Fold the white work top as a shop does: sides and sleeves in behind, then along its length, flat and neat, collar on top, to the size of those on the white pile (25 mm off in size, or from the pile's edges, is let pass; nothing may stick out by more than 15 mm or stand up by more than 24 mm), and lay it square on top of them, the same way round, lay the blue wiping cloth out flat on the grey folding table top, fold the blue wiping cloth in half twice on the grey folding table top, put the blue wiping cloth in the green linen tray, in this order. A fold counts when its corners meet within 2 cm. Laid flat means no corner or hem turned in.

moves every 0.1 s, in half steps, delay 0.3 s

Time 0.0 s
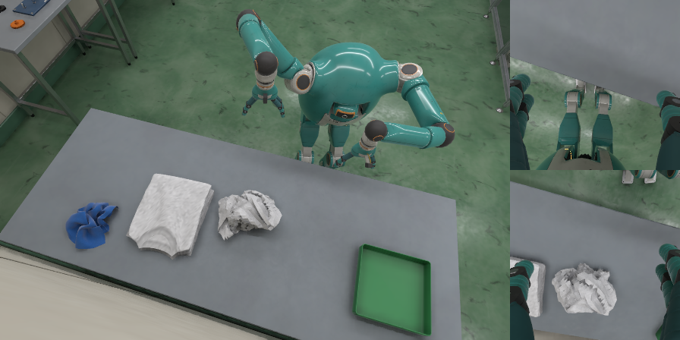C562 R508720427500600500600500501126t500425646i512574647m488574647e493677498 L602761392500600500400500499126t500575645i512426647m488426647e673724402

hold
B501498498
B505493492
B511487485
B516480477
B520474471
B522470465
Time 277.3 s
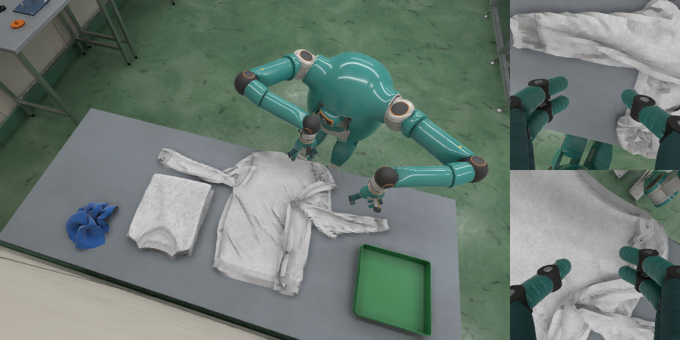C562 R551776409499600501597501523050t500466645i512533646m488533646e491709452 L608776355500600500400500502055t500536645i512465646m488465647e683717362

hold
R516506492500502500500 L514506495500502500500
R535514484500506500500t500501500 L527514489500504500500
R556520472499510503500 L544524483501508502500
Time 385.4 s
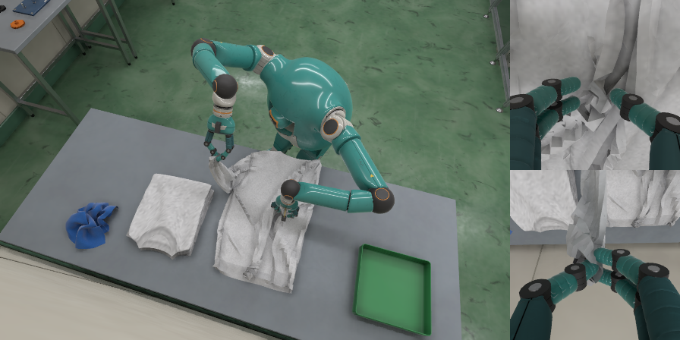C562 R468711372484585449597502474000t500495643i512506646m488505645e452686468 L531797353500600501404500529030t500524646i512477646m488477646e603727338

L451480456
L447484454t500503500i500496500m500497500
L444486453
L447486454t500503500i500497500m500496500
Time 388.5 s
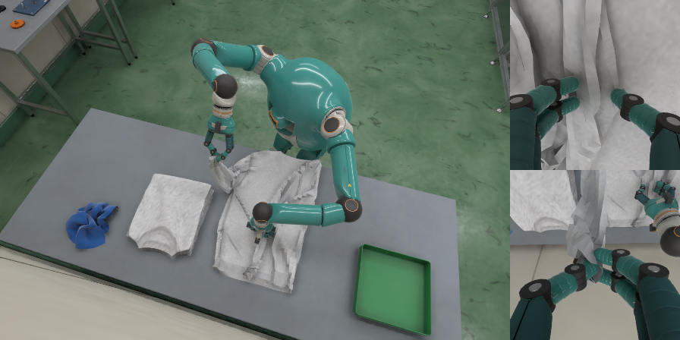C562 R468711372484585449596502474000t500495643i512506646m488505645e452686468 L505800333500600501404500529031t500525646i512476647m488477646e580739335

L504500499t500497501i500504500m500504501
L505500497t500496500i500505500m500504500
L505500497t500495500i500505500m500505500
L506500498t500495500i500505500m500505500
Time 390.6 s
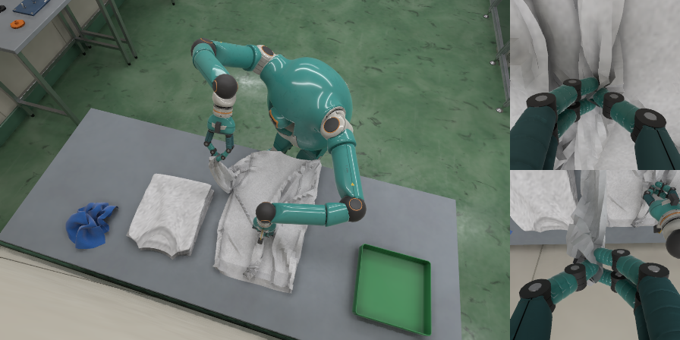C562 R468711372484585449597502474000t500495643i512506646m488505645e452686468 L508798332500600501404500529000t500506646i512495647m488494647e583738335

L501482502e500486500
hold
L500496500
hold
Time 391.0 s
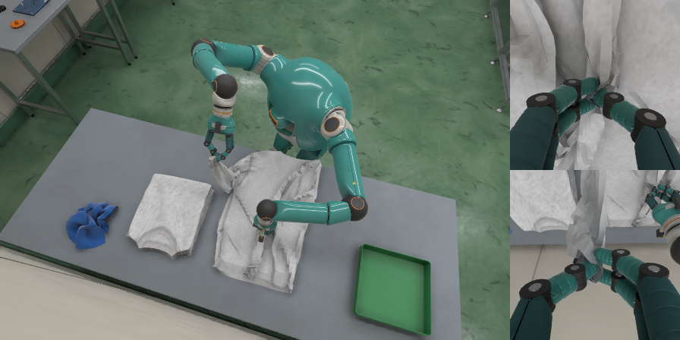C562 R468711372484585449597502474000t500495643i512506646m488505645e452686468 L509793333500600501404500529000t500506646i512495647m488494647e583735335

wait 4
L508494497
L517488496
L525484495
L533486492
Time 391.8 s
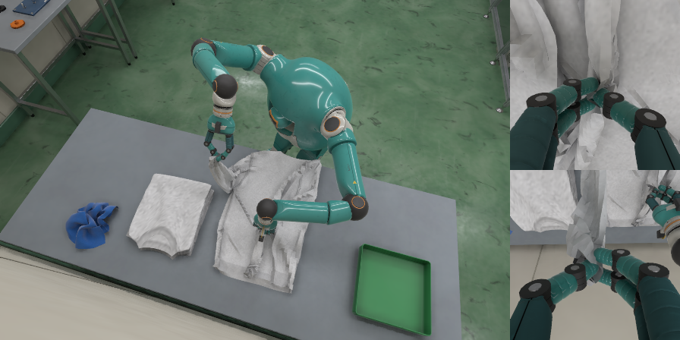C562 R468711372484585450596502474000t500495643i512506646m488505645e452685468 L509792333500600501404500529000t500506646i512495647m488494647e583734335

L535494488
L535504488
L536514485
L536520485
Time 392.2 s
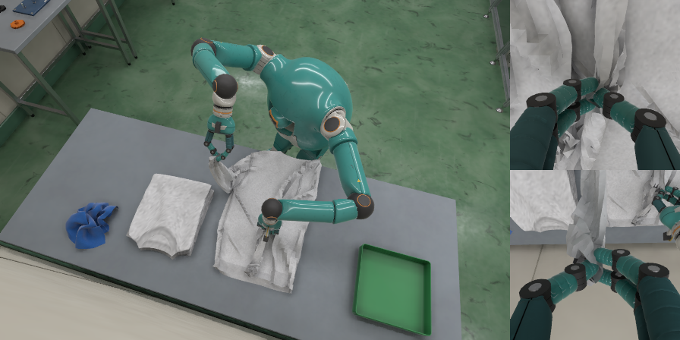C562 R468711372484585449597502474000t500495643i512506646m488505645e452685468 L514789332500600500404500529000t500506646i512495647m488494647e588731335

L528518488
L520512494
L512506497
L503502498
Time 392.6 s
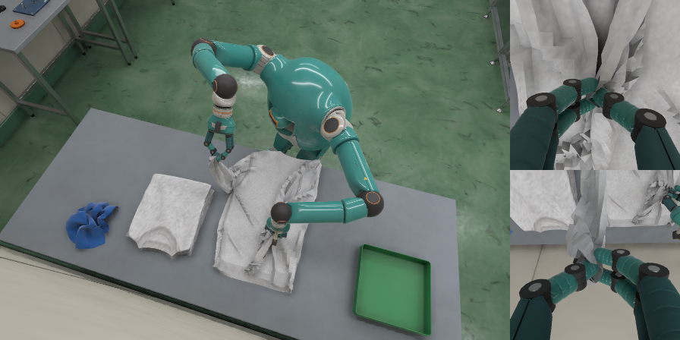C562 R468711372484585449597502474000t500495643i512506646m488505645e452685468 L522791329500600501404500529000t500506646i512495647m488494647e596729336

hold
hold
hold
hold
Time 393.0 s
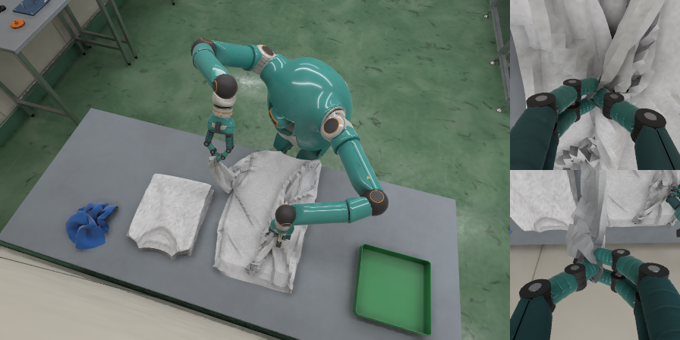C562 R468711372484585449596502474000t500495643i512506646m488505645e452685468 L524793328500600501404500529000t500506646i512495647m488494647e598728337

R490502499499502498500 L490496507500502500500
R478506500499504498500 L480490513500506500500
R464510500497506499500 L467484520500510500500
R457512500497506502500 L461482524500512500500
R455512501498508501500 L455480526500514500500
R455512501497508499500 L454482529500514500500
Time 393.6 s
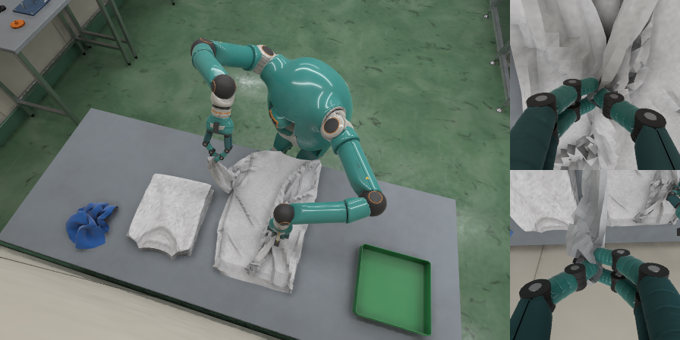C562 R466712372484585449596502472000t500495643i512506646m488505645e451686469 L522792329500600501405500531000t500506646i512495647m488495647e596729336

R454512500496508501500 L454484529500514500500
R455514501496508501500 L455490530500514500500
R460514501497508499500 L457496534500516500500
R460514501498508501500 L460502534500518500500
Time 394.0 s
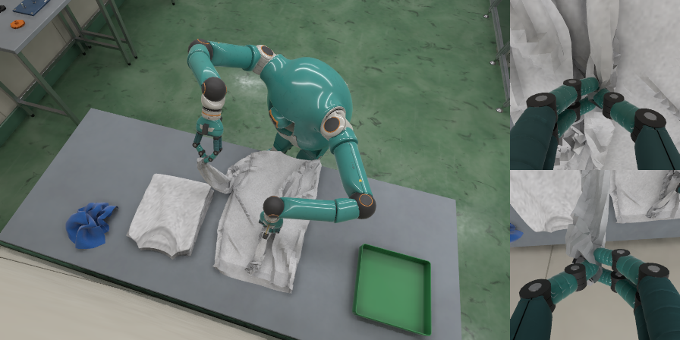C562 R456714372481584449594501467000t500495643i512506646m488505645e448688471 L513788334500600501408500540000t500506646i512495647m488495647e588732335

R461514500498508501500 L460504537500520500500
R461516500497508499500 L461508538500518500500
R460516498496506501500 L459510540500518500500
R460516498497506502500 L459510540500518500500e456508506
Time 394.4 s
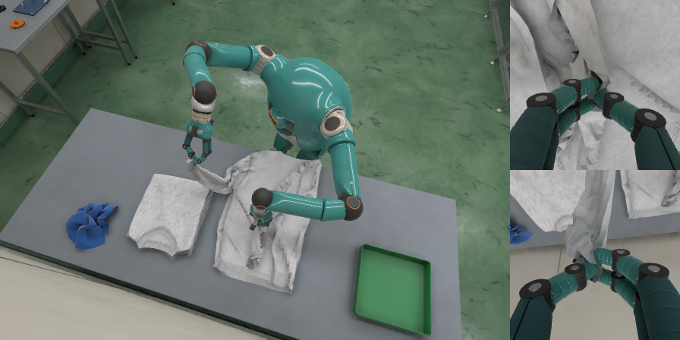C562 R447717372478583448592501462000t500495643i512506646m488505645e445691473 L504787341500600500414500551000t500506646i512495647m488495647e578735335

R463516499498508501500 L461512538501518502500
R464518497498508501500 L462514537501518502500
R463518496498508501500 L465518538500518500500
R463518496500506500500 L465520538500516500500
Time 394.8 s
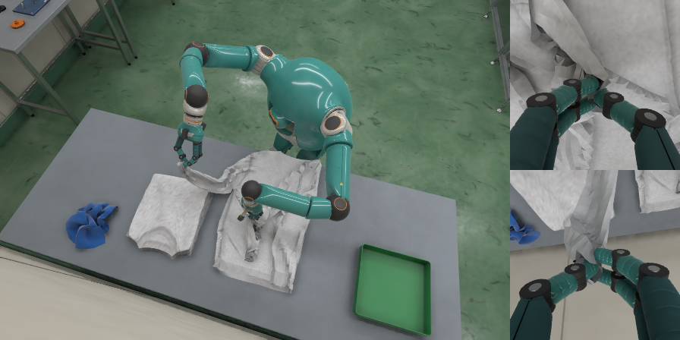C562 R438721372475581447590500457000t500495643i512506646m488505645e443694474 L495789350501600500422500562000t500506646i512495647m488495647e568737336

R465518495501506502500 L465522538500516500500
R467518494501506502500 L467522537498516501500
R472516495500506500500 L474520532498512501500
R482512498500504500500 L480514523501508502500
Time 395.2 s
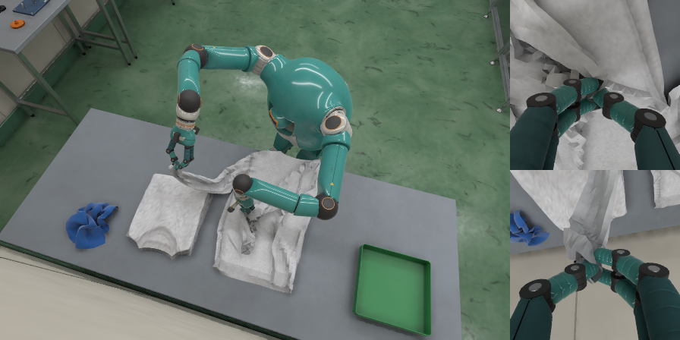C562 R430724371472581449588500452000t500495643i512506646m488505645e442696474 L487792358500600501431500572000t500506646i512495647m488494647e559740338

R492506498 L489506512
L498502504500502500500
hold
hold
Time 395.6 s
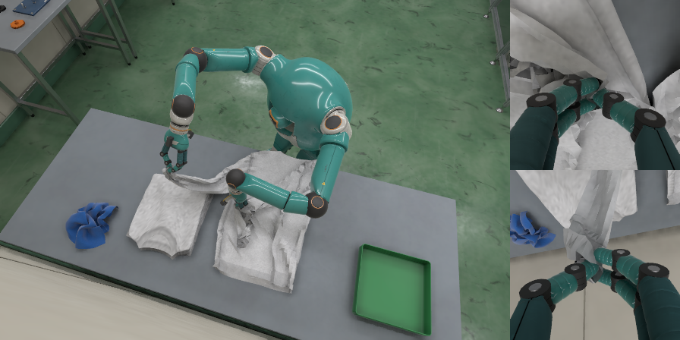C562 R424728370470581450586501449000t500495643i512506646m488505645e442698472 L481797364500600500438500578000t500506646i512496647m488494647e552743340

hold
hold
hold
hold
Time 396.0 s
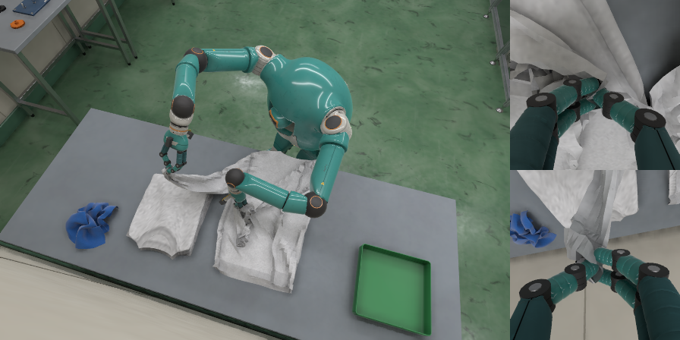C562 R424728370469581450586501449000t500495643i512506646m488505645e442699472 L481797365500600500438500579000t500506646i512496647m488494647e551744340

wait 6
L499506498
L498514497
L498518497
L501516497
L501510497
hold
hold
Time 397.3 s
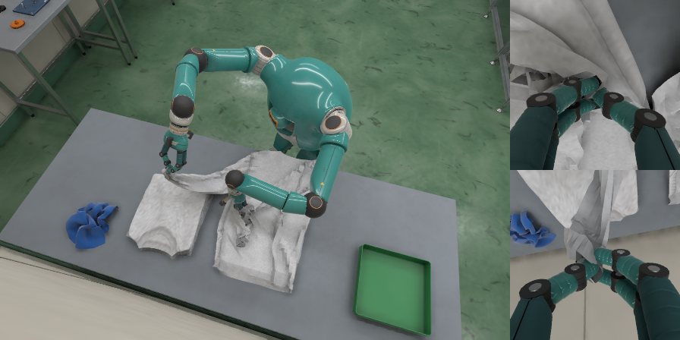C562 R424728370469581450586501449000t500495643i512506646m488505645e442699472 L480799364500600500438500579000t500506646i512496647m488494647e551745341

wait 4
Lt500483491i500514493m500514493
L502498499t500488493i500509495m500510495
Lt500503498i500496498m500497498
L503496498t500519499i500481499m500482499
Lt500522500i500478500m500479500
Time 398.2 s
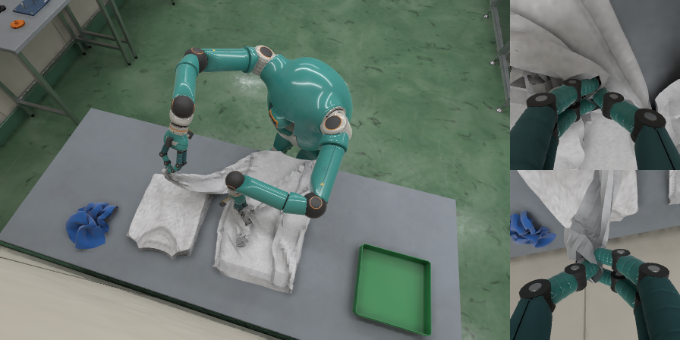C562 R424728370469581450586501449000t500495643i512506646m488505645e442699472 L480800364500600500438500579000t500506646i512496647m488494647e551745341

hold
Lt500507500i500492500m500493500
Lt500501500i500498500
hold
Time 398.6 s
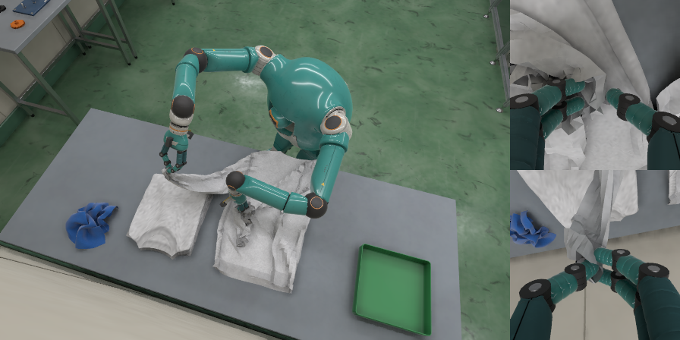C562 R424728370469581450586501449000t500495643i512506646m488505645e442699472 L481800364500600500438500579028t500524645i512478646m488478647e552745340

L499498498
L501484497
L501468494m500499500
L502458482500496500500
L504456466500490500500t500503500i500497500m500497500
L504464449500480500500
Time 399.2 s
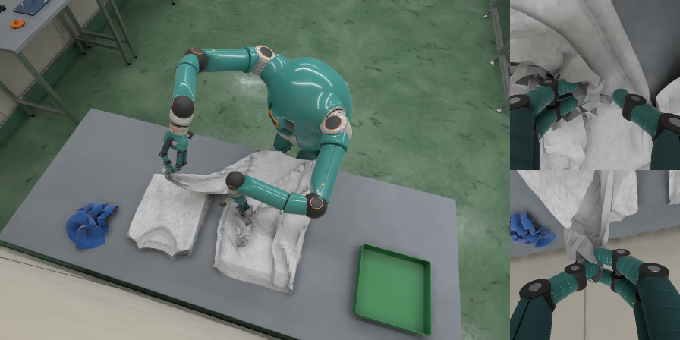C562 R424728370469581450586501449000t500495643i512506646m488505645e442699472 L481798363500600500438500579036t500527646i512474646m488475646e552744340

L505478439500472500500t500504500i500496500m500496500
L506488431500468500500t500503500i500497500
L506492426500466500500t500504500i500496500m500496500
L505496425500466500500i500496500m500496500
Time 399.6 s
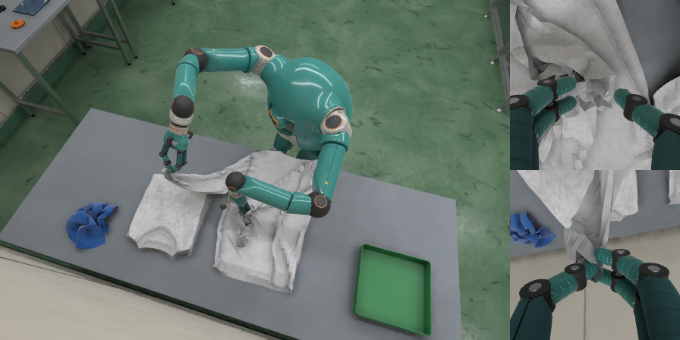C562 R424728370469581450586501449000t500495643i512506646m488505645e442699472 L482790357500600500432500574040t500529646i512472646m488472646e554740339

L503496423500466500500t500504500i500496500m500496500
L503496423500466500500t500504500i500496500m500496500
L505494425499466498500t500504500i500496500m500496500
L505496439497472499500
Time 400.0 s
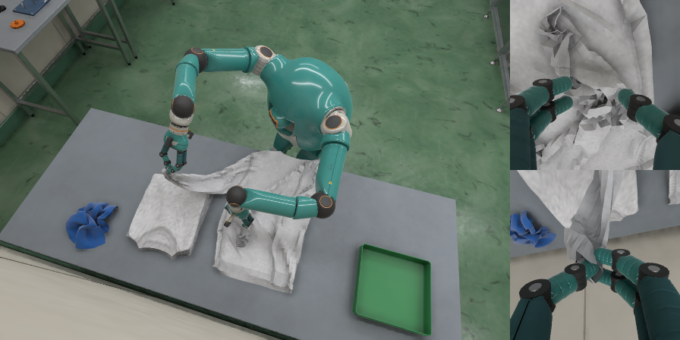C562 R424728370469581450586501449000t500495643i512506646m488505645e442699472 L483788341500600501416499555048t500533646i512468646m488468646e557738338

L503498457498480501500
L502498477
hold
hold
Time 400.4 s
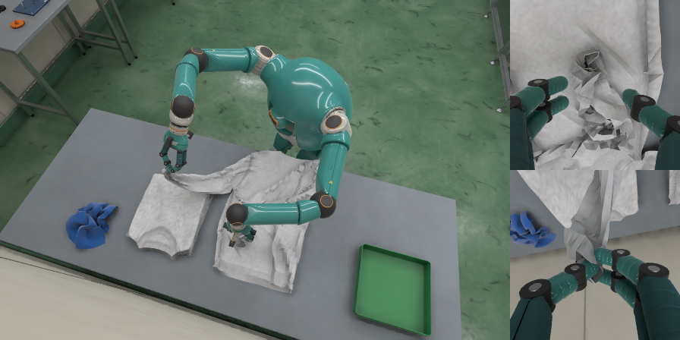C562 R424728370469581450586501449000t500495643i512506646m488505645e442699472 L484787326500600501406500533056t500537646i512464646m488464646e557737338

hold
L500514500
L500526500
L500538500
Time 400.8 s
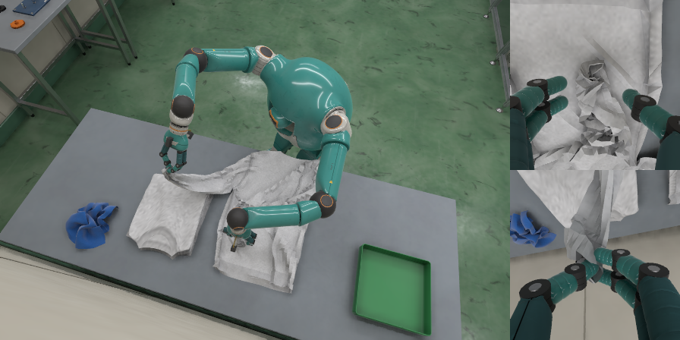C562 R424728370469581450586501449000t500495643i512506646m488505645e442699472 L484787323500600501404500529057t500538646i512463646m488463646e557736338

L500544500
L500544500
L500536500
L500530500
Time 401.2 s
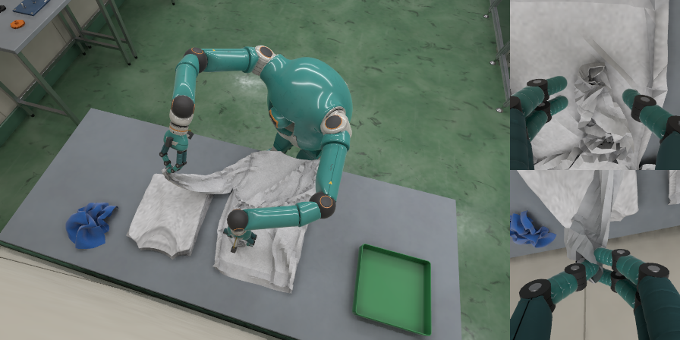C562 R424728370469581450586501449000t500495643i512506646m488505645e442699472 L484791323500600501404500529057t500538646i512463646m488463646e557739338

L501526502
L500518500
L500514500
hold
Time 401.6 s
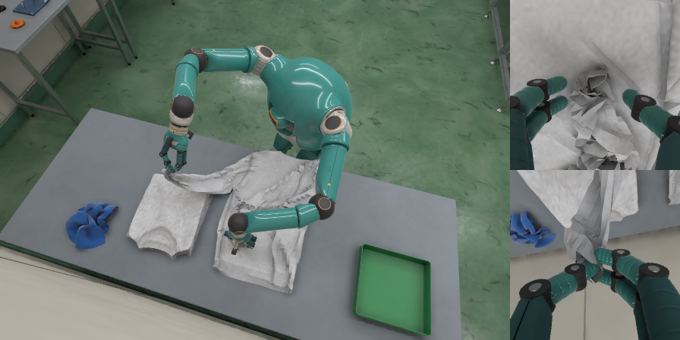C562 R424728370469581450586501449000t500495643i512506646m488505645e442699472 L484800323500600501404500530057t500538646i512463646m488463646e557742338

hold
hold
hold
Lt500499500i500501500m500501500
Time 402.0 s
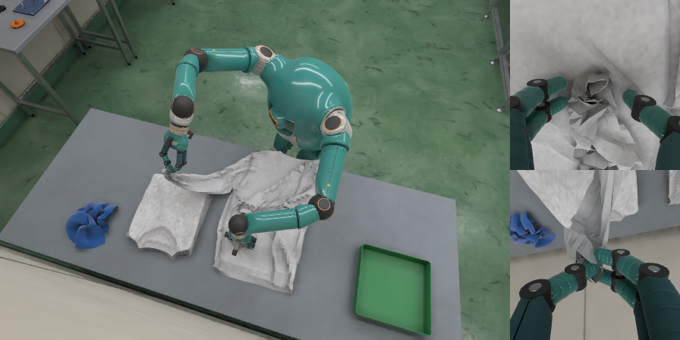C562 R424728370469581450586501449000t500495643i512506646m488505645e442699472 L484803323500600501404500529057t500538646i512463646m488463646e557744338

Lt500495500i500504500m500504500
Lt500497500i500503500m500503500
Lt500496500i500503500m500503500
Lt500490498i500508499m500508499
Lt500497500i500502500m500502500
Lt500494499i500505500m500505500
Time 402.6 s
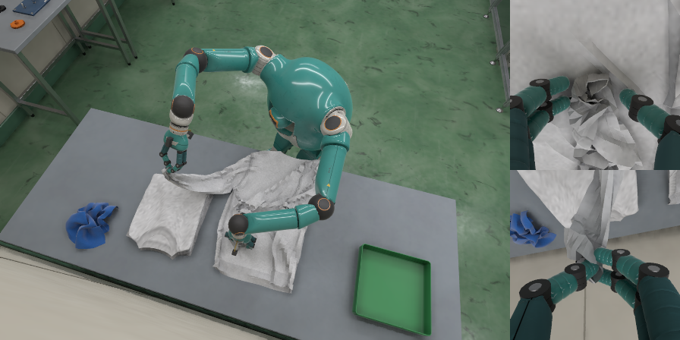C562 R424728370469581450586501449000t500495643i512506646m488505645e442699472 L484803323500600501404500530051t500535646i512466646m488466646e557744338

Lt500501500i500500501m500500501
Lt500494499i500505499m500505499
Lt500501501i500502500m500502500
Lt500497500i500503500m500503500
Lt500499501i500502501m500502501
Lt500500501i500500501m500500501
Lt500494499i500505499m500505499
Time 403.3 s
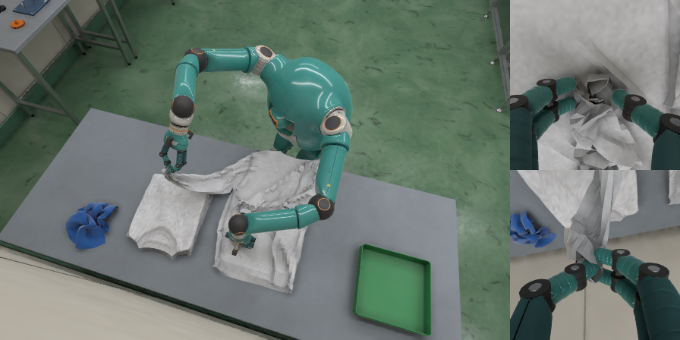C562 R424728370469581450586501449000t500495643i512506646m488505645e442699472 L484803323500600501404500529036t500527645i512473646m488473646e557744338

Lt500498500i500503500m500503500
Lt500495499i500505499m500505499
Lt500491497i500508498m500508498
Lt500485495i500512497m500512497
Li500510497m500510497
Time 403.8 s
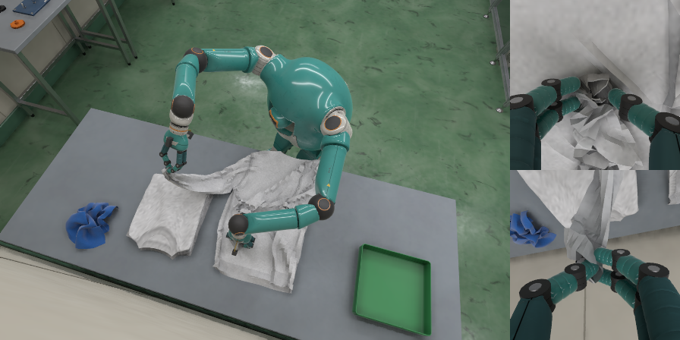C562 R424728370469581450586501449000t500495643i512506646m488505645e442699472 L484803323500600501404500530029t500523645i512477646m488477646e557744338

Lt500491497i500508498m500508498
Lt500495499i500506499m500506499
Lt500496499m500505499
Lt500496500i500504500m500504500
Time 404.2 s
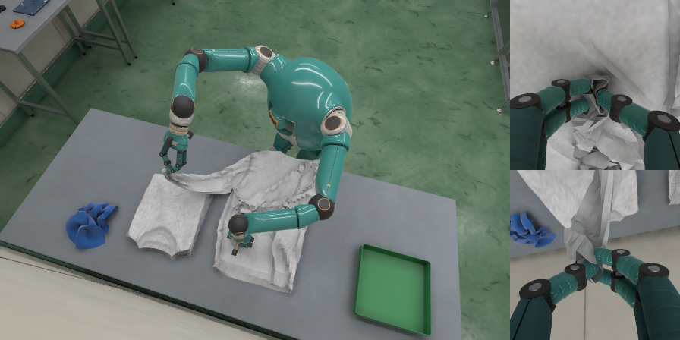C562 R424728370469581450586501449000t500495643i512506646m488505645e442699472 L484803323500600501404500530004t500509641i512488643m488488644e557744338

Li500504499m500504499
Lt500496499i500504499m500505499
Lt500495498i500505498m500506498
hold
L500494500m500506498
L499480503t500494498
L497462507i500505498
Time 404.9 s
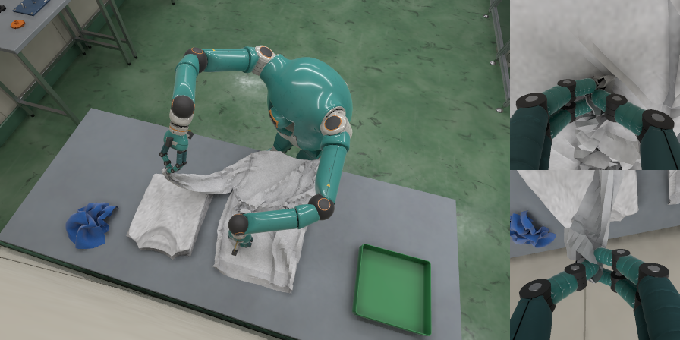C562 R424728370469581450586501449000t500495643i512506646m488505645e442699472 L484803323500600501404500530000t500505641i512493644m488492644e557744338

L494446509i500506498m500506498
L492438513m500507498
L490436517498504501500
L486438522493512504500t500493497i500507498
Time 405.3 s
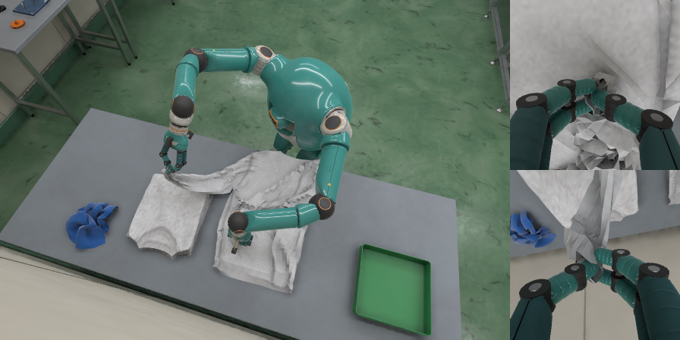C562 R424728370469581450586501449000t500495643i512506646m488505645e442699472 L484797324500600501404500529000t500505641i512492644m488492644e557742338

L482442524490520507500m500507497
L482444527488522508500
L480442528488522508500m500508497
L480442528488524508500t500492497i500507497
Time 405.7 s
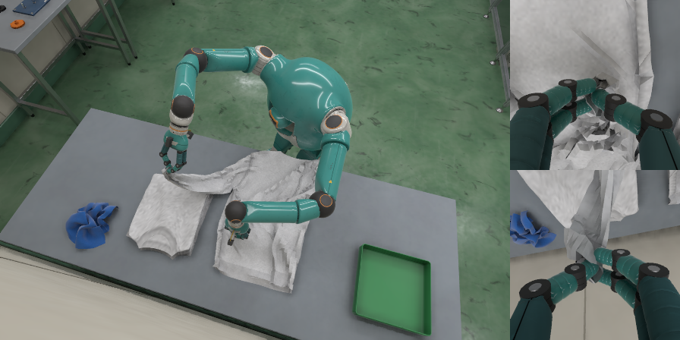C562 R424728370469581450586501449000t500495643i512506646m488505645e442699472 L481784328497600497406498535000t500505642i512493644m488492645e556736338

L480444528490524507500
L479444526488524508500
L479446526488524508500t500492496i500508497m500509496
L482452524490520507500
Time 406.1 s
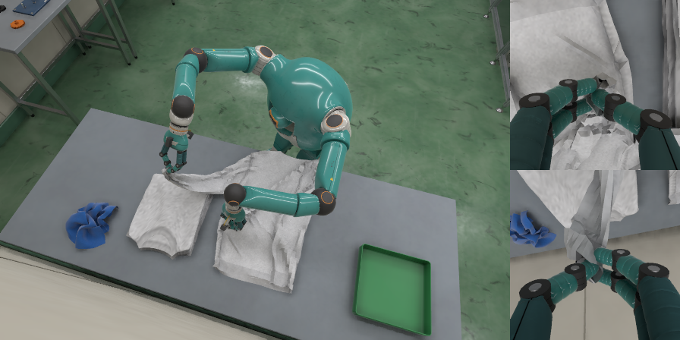C562 R424728370469581450586501449000t500495643i512506646m488505645e442699472 L477771333490599489414497551000t500505642i512493645m488492645e555731338

L486462519492516506500
L492478513495510503500
L496490505
hold
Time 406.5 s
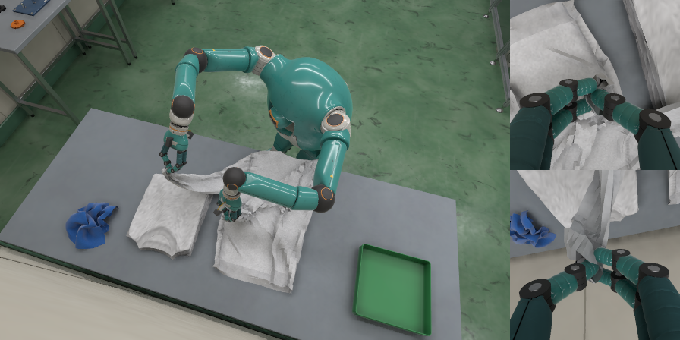C562 R424728370469581450586501449000t500495643i512506646m488505645e442699472 L472760338483597484424498564000t500505643i512494645m488492645e553726339

hold
hold
hold
L503486505499504503500
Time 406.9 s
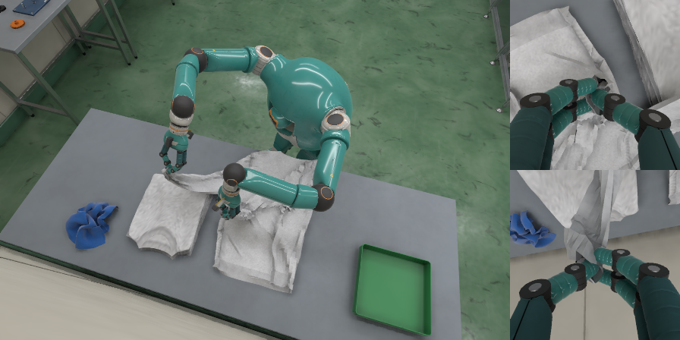C562 R424728370469581450586501449000t500495643i512506646m488505645e442699472 L472758339482597483426498567000t500505643i512494645m488492645e553725339

L508468512496506505500
L512448518494508506500
L514436524494510509500
L516428528494512509500
L516428528494512509500
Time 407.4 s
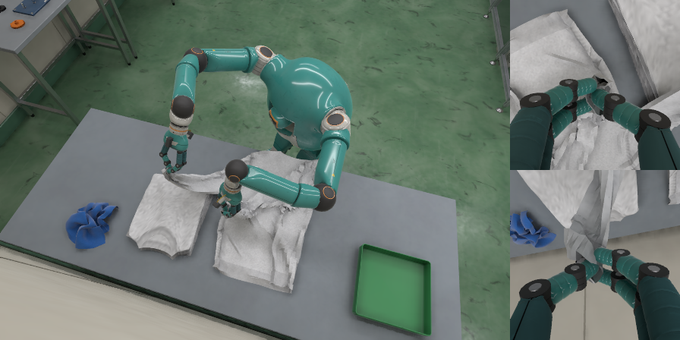C562 R424728370469581450586501449000t500495643i512506646m488505645e442699472 L473754341479596482428497569000t500505643i512494645m488492645e554723339

L515426526494512509500e517458503
L514430524493510507500e519450504
L512442521494508506500
L508460516496506505500
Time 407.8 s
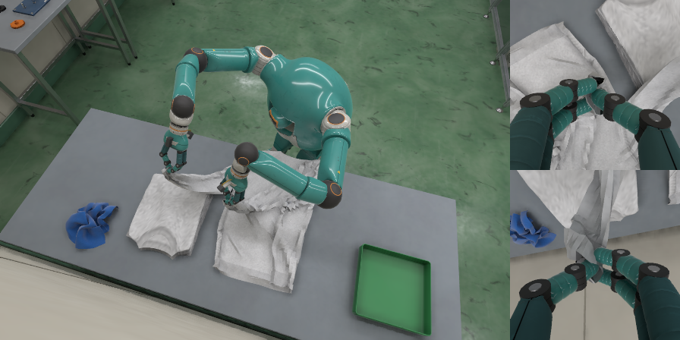C562 R424728370469581450586501449000t500495643i512506646m488505645e442699472 L476738347470593479434496575000t500505643i512494645m488493645e557717339

L504478507498504504500
hold
R500500500
hold
